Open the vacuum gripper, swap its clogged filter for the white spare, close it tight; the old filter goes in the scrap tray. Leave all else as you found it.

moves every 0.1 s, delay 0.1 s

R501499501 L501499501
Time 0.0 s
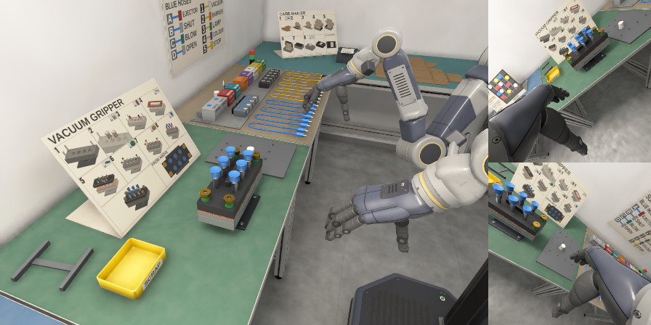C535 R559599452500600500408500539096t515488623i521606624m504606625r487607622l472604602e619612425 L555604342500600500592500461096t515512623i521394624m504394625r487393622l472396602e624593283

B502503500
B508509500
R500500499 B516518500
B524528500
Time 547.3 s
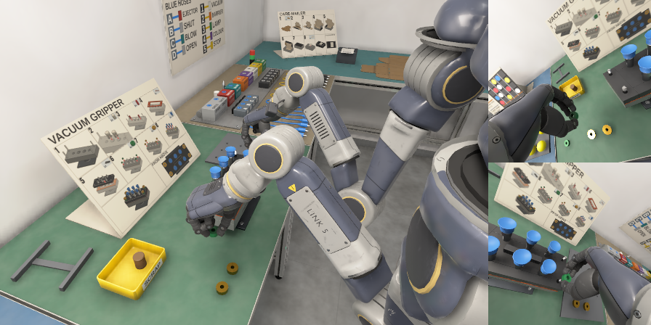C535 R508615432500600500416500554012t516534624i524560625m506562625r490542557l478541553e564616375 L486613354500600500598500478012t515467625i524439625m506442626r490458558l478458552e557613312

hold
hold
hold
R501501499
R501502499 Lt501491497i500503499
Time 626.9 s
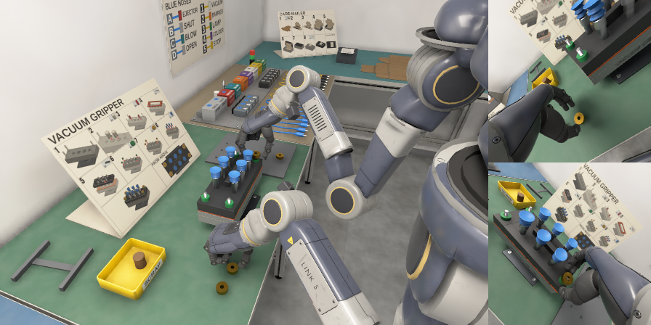C535 R508620431501600501400501498036t515521625i523572625m506572625r491540566l479539559e562616381 L493642359500600500592500461037t515479625i524427626m506427626r490460566l478461559e549620281

R501499499500490500500
hold
R501499499
Rt500505500i500496500m500496500
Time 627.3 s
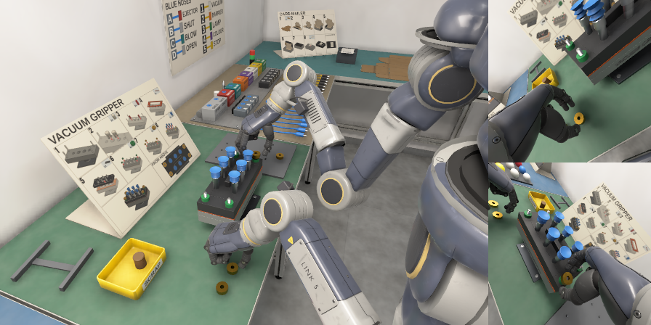C535 R509619431500600501402500481036t515521625i523572625m506572625r491540566l479539560e557614385 L494642359500600500592500461037t515479625i524427626m506427626r490460566l478461559e549620281

Rt500506500i500495500
Rt500506500i500495500m500496500
Rt500506500i500495500m500496500
Rt500505500i500495500m500496501
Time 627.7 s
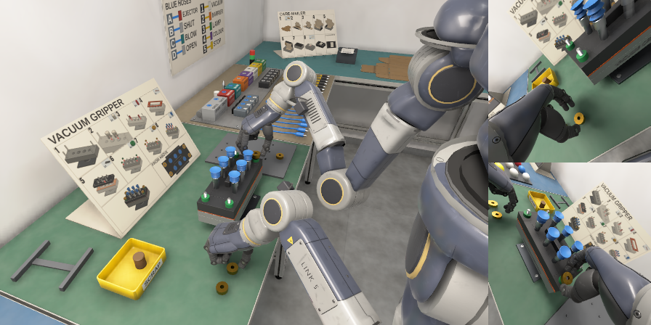C535 R509620432500600501402500481025t515527625i523567625m506567625r491540566l479539560e557614385 L493642359500600500592500461037t515479625i524427626m506427626r490460566l478461559e549620281

Rt500500499i500495500m500496500
R501499499500504500500i500499500m500495500
R501500499500522500500t500506499i500497499m500498499e511505485
R501500499500541500500t501514497i499494498m500496498r499501499l500501498
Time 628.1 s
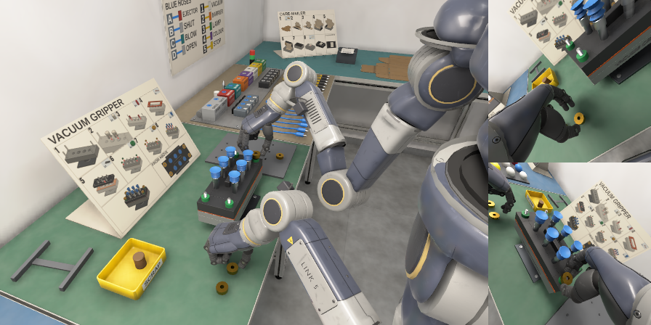C535 R508620432500600500401500488022t515527624i524564626m506563626r491540566l479539560e558614385 L493642359500600500592500461037t515479625i524427626m506427626r490460566l478461559e549620281

R502499498500549500500t503521494i499491497m500494497r500500497l501500497
R501500498500551500500t504523493i498490497m500492497r500500497l501500497
R500500499501551500500t505520493i498489496m499491496r500500497l501500497
R500500499501551500500t505520494r500500497
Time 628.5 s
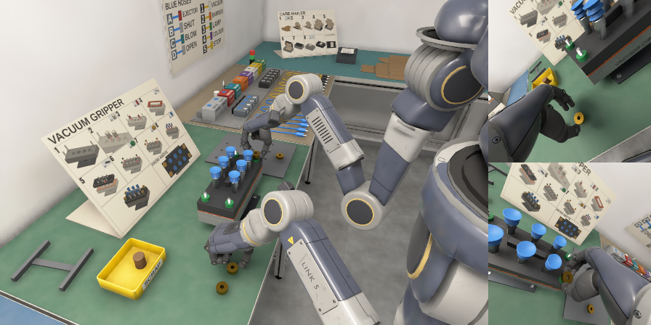C535 R509620431501600499419501558018t513531624i524564626m506563625r490540563l479539556e569617376 L494642359500600500592500461037t515479625i524427626m506427626r490460566l478461559e549620281

R500500499501552500500r500500497l500500498
R500499499501548500500r500500497l500500498
R500499499501530500500
Rr500501498l500501498
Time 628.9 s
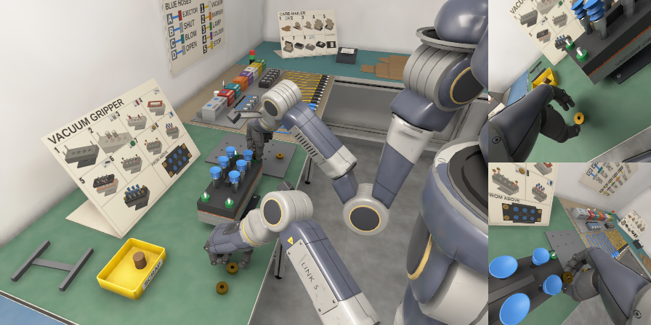C535 R508620431500600500477500597018t514531624i524564625m505563625r490540559l479539554e567617372 L493642358500600500592500461037t515479625i524427626m506427626r490460566l478461559e549620281

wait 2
Rt503510498i499494499m500496499
Rt499500500i500499500m500499500r500499501l500499501
Rt500499500i500501500m500501500
Rt500498500i500503500m500503500
Rt500497500i500504500m500504500
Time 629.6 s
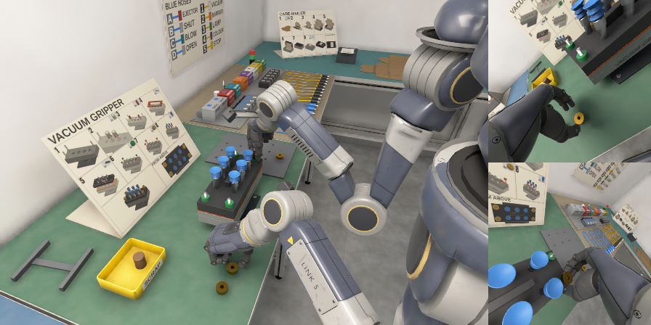C535 R508620432500600500481500598021t513529625i524565626m505564625r491540558l479539553e565616372 L494642359500600500592500461037t515479625i524427626m506427626r490460566l478461559e549620281

Rt501492500i500507500m500507500r500500501l500500501
Rt501494500i500505500r500500502l501499502
Rt501496500m501504500r499501504l500501504
Rt501499500r499501504l500500504
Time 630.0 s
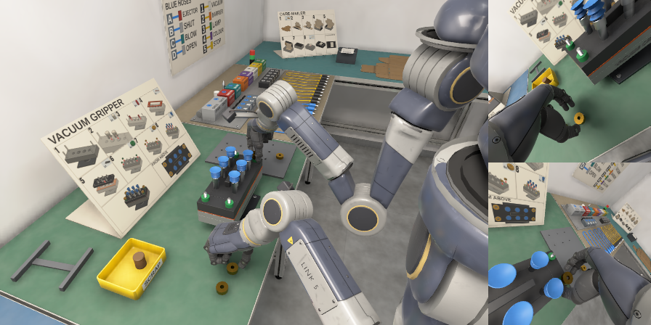C535 R508620431501600500481500598034t514522625i524572626m505570625r491539560l479539554e565616372 L493642359500600500592500461037t515479625i524427626m506427626r490460566l478461559e549620281

Rr500501503
R501500500500489500500r500500502l500500502
R500500500499468500500r500500502l500500502
R501499500499454500500r500500502
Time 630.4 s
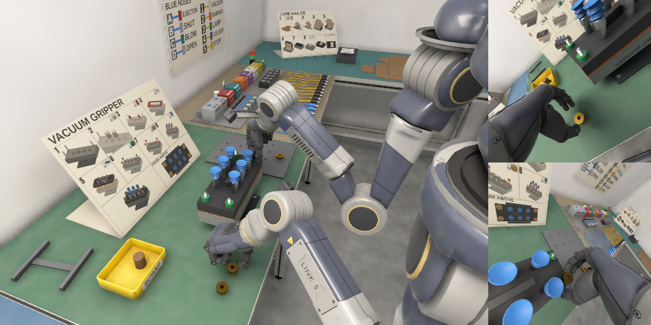C535 R508620431501600500474500597036t515521625i524572626m506572625r490540564l478539558e567617372 L493642358500600500592500461037t515479625i524427626m506427626r490460566l478461559e549620281

R502499499500449501500e507503507
R501499499500448501500
R500498500500449501500
R500499500500449501500
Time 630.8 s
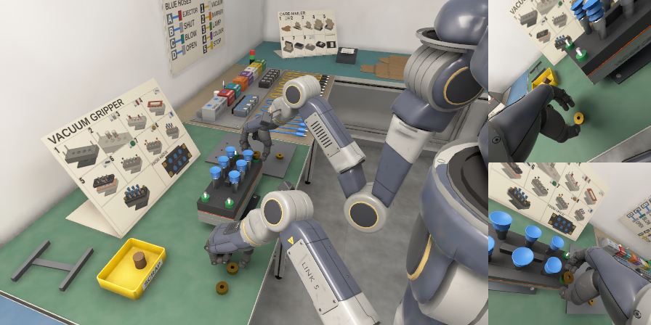C535 R508620431501600500415501553036t515521625i524572626m506572625r490540566l478539560e569618376 L494642359500600500592500461037t515479625i524427626m506427626r490460566l478461559e549620282

R500499500500449501500
R501498500500461501500
R501498500500481501500
hold
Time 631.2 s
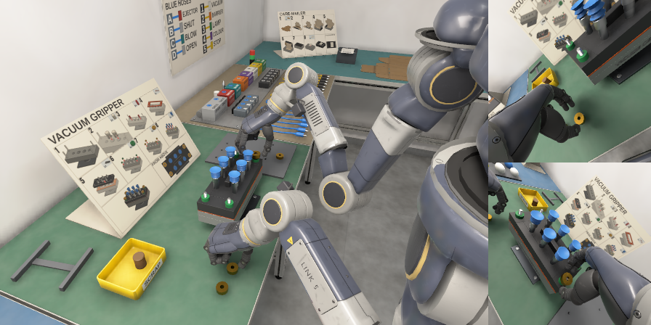C535 R508620432500600500402500482036t515521625i524572626m506572625r490540566l478539560e557614385 L493642359500600500592500461037t515479625i524427626m506427626r490460566l478461559e549620282

hold
R501500499
hold
Rt500505500i500495500m500496500
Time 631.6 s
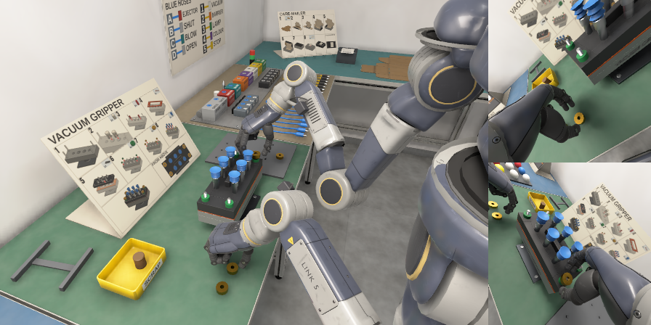C535 R508619431499600500402499481036t515521625i524572626m506572625r490540566l478539560e557614385 L494642359500600500592500461037t515479625i524427626m506427626r490460566l478461559e549620282

Rt500506500i500494500m500495500
Rt500506500i500494500m500495500
R501499499t500506500i500494500m500495500
Rt500501500i500494500m500495500
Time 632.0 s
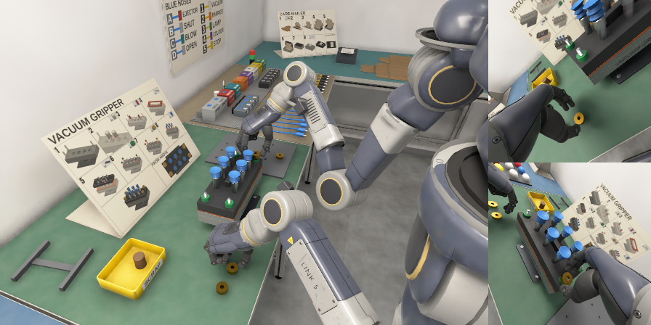C535 R508620432500600500402500481026t515526625i524566626m506567625r490540566l478539560e557614385 L494642359500600500592500461037t515479625i524427626m506427626r490460566l478461559e549620282

Ri500494500m500495500
R500499499501504500500i500499499m500495500
R501500499500522499500t501507498i499496498m500499499
R502500499500541499500t502516496i499494498m500497498r500500498l501500498
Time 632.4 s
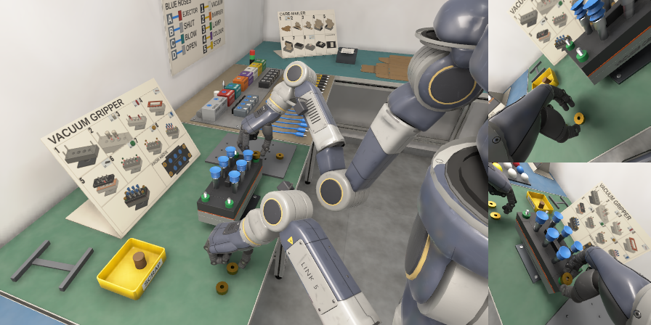C535 R508620432500600500401500483022t514526625i524562626m506562626r490540566l478539560e557614385 L493642359500600500592500461037t515479625i524427626m506427626r490460566l478461559e549620282

R502500498500549500500t503521494i498491498m499494497r500500497e530509476
R501499498501551500500t504522493i498489497m499491496r500500497l501500497
R500500499501551500500i498488496r500500497
R500500499501551500500t504519494i498487496m500490496r500500497l501500497
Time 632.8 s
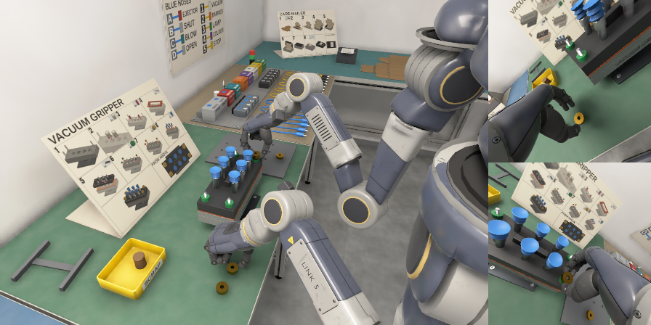C535 R509620431501600500414501551018t513530624i524563626m506563625r490540563l479539557e569617376 L494642359500600500592500461037t515479625i524427626m506427626r490460566l478461559e549620281

R500499499500551500500r500500497
R500499499500548500500t504520494r500500497l500500498
R500499499501530500500m500492497r500501497l500500498
hold
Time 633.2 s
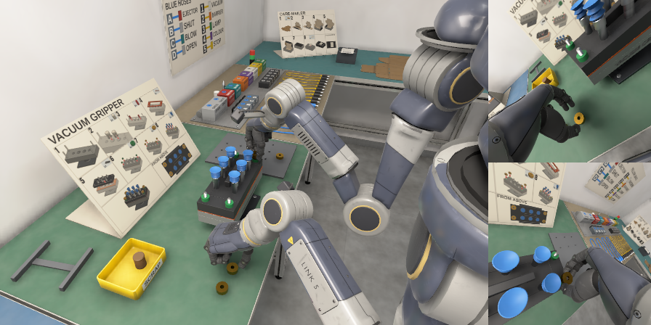C535 R508620432500600500472500596018t513529624i524562626m506562625r490540560l479539554e566617372 L493642359500600500592500461037t515479625i524427626m506427626r490460566l478461559e549620282

Rt505521493r500501498l500501498
Rt505518495i498490497m499493497
Rt504511497i499493498m499496498
Rt501504499i500498499m500499499l500499501
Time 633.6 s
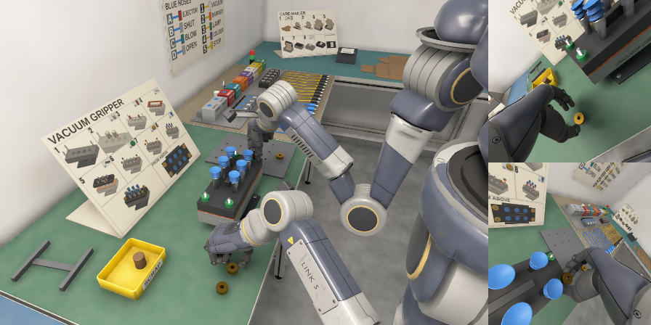C535 R508620432500600500481500598018t513529624i524562626m506562625r490541557l479540552e565616371 L494642359500600500592500461037t515479625i524427626m506427626r490460566l478461559e549620281

Rt499499500i500501500m501501500r500500501
Rt499498500i500502500m501502500
Rt500497500i500503500m500503500
Rt500496500i500504500m500504500
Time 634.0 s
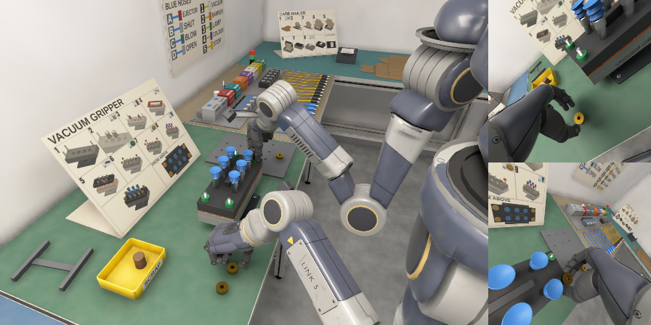C535 R508620432500600500481500598022t513527625i524564626m507564625r491541558l479539553e565616371 L494642359500600500592500461037t515479625i524427626m506427626r490460566l478461559e549620281

Rt501494500i500508500m500507500r500499503l501500502
Rt502496500r500498503l500501504
Rt502498500r500499505l500500504
Rt501500500l500500503
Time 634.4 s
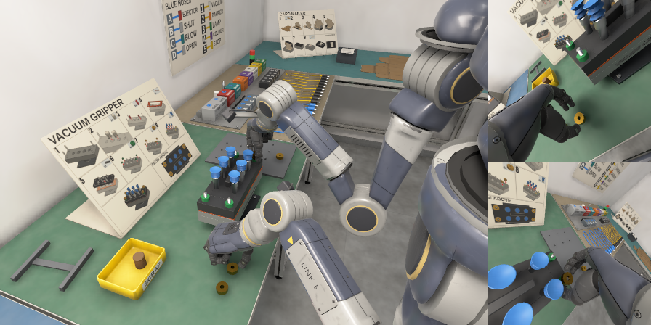C535 R508620432500600500481500598035t514521625i524571626m507571625r491540560l479539555e565616371 L493642359500600500592500461037t515479625i524427626m506427626r490460566l478461559e549620281

R501500499500497500500r499501503l500499502
R501500499500479500500r500500502l500500502
R501500500500459500500r500500502
R501499500500450500500
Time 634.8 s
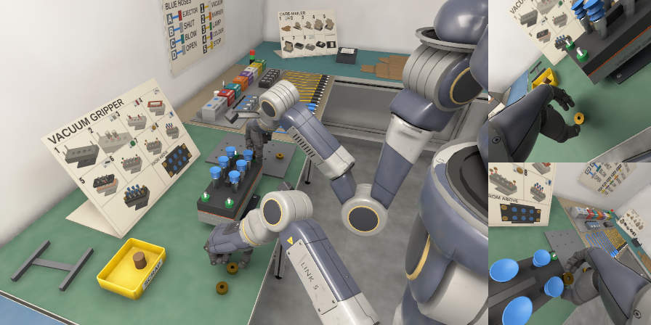C535 R508620431500600500467500594036t515521625i524572626m507572625r490540564l478539558e567617372 L493642358500600500592500461037t515479625i524427626m506427626r490460566l478461559e549620281

R501499500500449500500
R501499499500449500500e486497508
R501499499500449501500
R500499499499449501500
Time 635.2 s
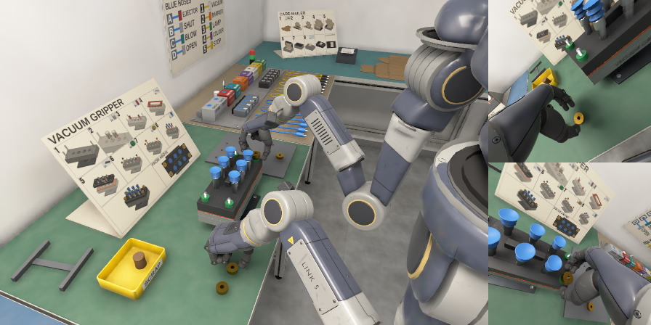C535 R508620431501600500407501536036t515521625i524573626m507572625r490540566l478539559e565617378 L494642359500600500592500461037t515479625i524427626m506427626r490460566l478461559e549620281

R501499500500452501500
R501498500500470501500
R501498500500490500500
R501499499
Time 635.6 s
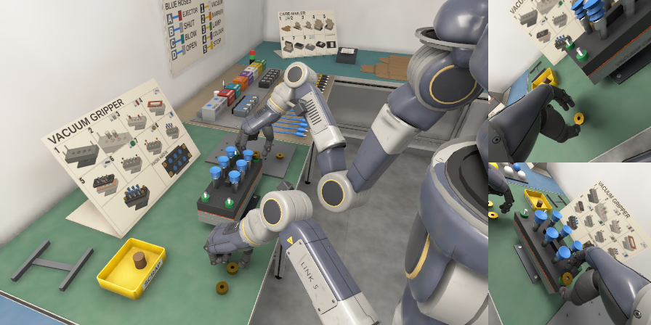C535 R508620432500600500402500482036t515521625i524573626m507572625r490540566l478539559e557614384 L493642359500600500592500461037t515479625i524427626m506427626r490460566l478461559e549620281

hold
hold
hold
Rt500506500i500493499m500495500
hold
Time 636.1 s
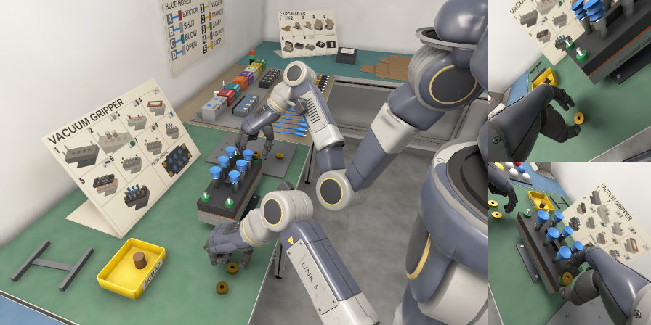C535 R508620431500600500402500481036t515521625i524573626m507572625r490540566l478539559e557613385 L494642359500600500592500461037t515479625i524427626m506427626r490460566l478461559e549620281

R501499499t500505500i500494500m500495500
Rt500505500i500496500m500495500
Rt501500500i500495500m500495500
Rt500499500i500495500m500495500
